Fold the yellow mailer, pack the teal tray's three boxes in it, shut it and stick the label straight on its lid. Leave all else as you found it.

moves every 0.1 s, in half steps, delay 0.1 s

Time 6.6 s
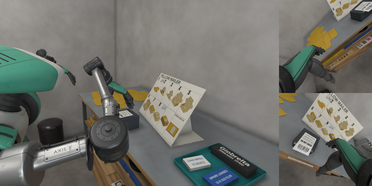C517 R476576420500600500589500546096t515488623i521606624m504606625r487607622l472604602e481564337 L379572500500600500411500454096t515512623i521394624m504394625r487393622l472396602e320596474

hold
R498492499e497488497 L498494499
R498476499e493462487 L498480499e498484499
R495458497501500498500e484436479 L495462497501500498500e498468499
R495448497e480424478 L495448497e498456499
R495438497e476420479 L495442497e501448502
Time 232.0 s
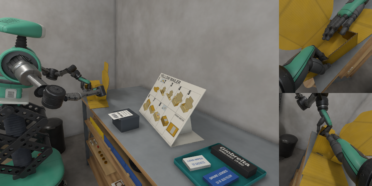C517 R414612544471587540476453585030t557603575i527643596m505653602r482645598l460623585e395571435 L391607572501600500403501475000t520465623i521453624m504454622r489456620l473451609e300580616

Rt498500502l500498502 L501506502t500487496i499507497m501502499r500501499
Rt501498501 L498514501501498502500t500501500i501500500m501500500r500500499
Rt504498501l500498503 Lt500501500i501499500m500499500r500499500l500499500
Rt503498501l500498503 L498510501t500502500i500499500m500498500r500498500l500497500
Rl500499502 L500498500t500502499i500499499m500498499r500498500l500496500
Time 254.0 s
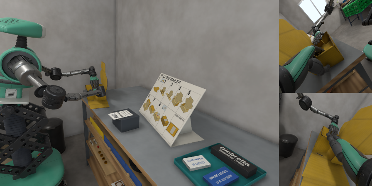C517 R415613544471587540476453585028t551605575i527643596m505653602r482645598l459624584e395572435 L398607597511594468467534588057t515469623i521397625m504397625r488400621l473405607e309578614

Rt501499501l500499502 Lt500503501i500504500l500503501
R498510501t502499501l500500501 Lt500503501r500501500l500508501
Rt503499501 Li500499500
Rt501499501 L501502502l500502501
R499508498l500499501 Lr500499500l500500501
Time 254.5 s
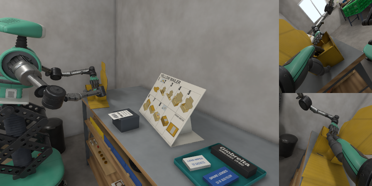C517 R415613544471587540476453585028t551605574i527643596m505653602r482645598l460624584e395572435 L398607597511594468467534588059t515473624i521399625m504398625r488401621l473412608e309578614

Rt500499502l500498502 L501502502498500501500t500501500i500504501m500502501r500501500l500493498
R498510501 Lt500497499i500506502m500503501
R498510501 Li500505501
Rt500499501 Lm500502500r500502500
hold
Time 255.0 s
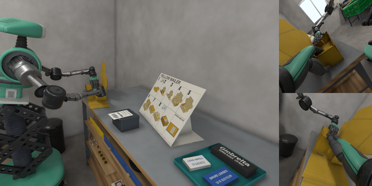C517 R415613544471587540476453585028t551605574i527643596m505653602r482645598l460622586e395572435 L398607597511594468467534588056t515471624i521401626m504400626r488402621l473406607e309578614

Lr500502500
hold
Rt503499502 Li500499499r500502500
Rt502499502
Rt500499502
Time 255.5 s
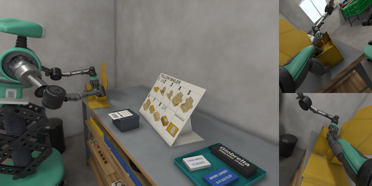C517 R415613544471587540476453585028t550605574i527643596m505653602r482645598l460622586e395572435 L398607597511594468467534588052t515470623i521405627m504401626r488404621l473406607e309578613

Rt498500501
Rt498500501l499500500 Lr500499500
Rt498500501
hold
Lr500500501
Rl501500500 Lr500501500
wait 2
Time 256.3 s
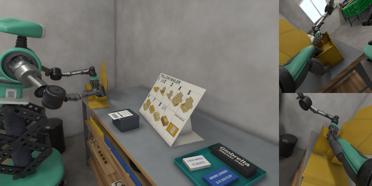C517 R415613544471587540476453585028t549606574i527643596m505653602r482645598l460623584e395572435 L398607597511594468467534588052t515470623i521405627m504401626r488405621l473406607e309578613

hold
Rl499499501 Lr500499500
hold
hold
Rl500499502
hold
hold
Rl499500500
Rl500499501
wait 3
